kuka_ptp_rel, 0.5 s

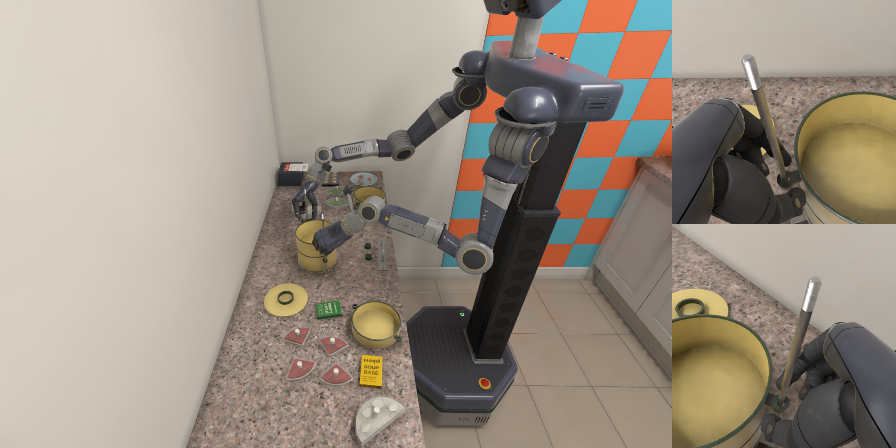R joints 13 48 -39 44 64 -55 -16, 633 -47 132, -20 43 -88, 91 42 0, 13, tips 15 27 124, 15 66 125, 6 43 74, -10 40 66, -21 39 59. L joints 36 20 -58 88 3 -55 61, 564 103 131, 20 -43 -88, -91 -42 0, 11, tips 15 -29 124, 15 -66 125, 6 -43 73, -10 -40 65, -21 -39 59. Torso joints 710. Base. Camera 474 1012 872, 4 -81 -58, -100 -3 -3

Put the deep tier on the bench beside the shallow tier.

R: PTP_REL {A1 -0.34, A2 -0.30, A3 -0.01, A4 -0.13, A5 -0.10, A6 0.49, A7 0.01}
R: GRIP(11.2)
R: SET_thumb({thumb_x -0.2, thumb_y 3.0, thumb_z 0.0})
R: SET_index({index_x -0.5, index_y -1.1, index_z 0.1})
L: PTP_REL {A1 -0.50, A2 0.08, A3 0.00, A4 -0.68, A5 -0.24, A6 0.39, A7 0.52}
L: GRIP(10.4)
L: SET_thumb({thumb_x 0.1, thumb_y -0.2, thumb_z 0.1})
L: SET_index({index_x 0.3, index_y -0.1, index_z 0.2})
L: SET_ring({ring_x 0.0, ring_y 0.3, ring_z 1.1})
L: SET_little({little_x 0.0, little_y 0.0, little_z 1.1})
